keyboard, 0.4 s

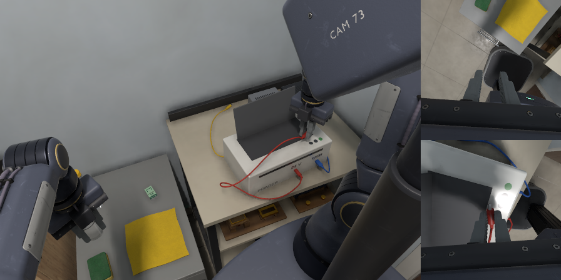R 234 680 629, -2 100 -8, 71 -4 -70, 11. L -294 558 278, 0 100 -2, 67 1 75, 27. Base. Camera 825, -6 74 67, 100 9 0

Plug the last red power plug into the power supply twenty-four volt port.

R> d49 f3 w27 i1 q9 j1 x11
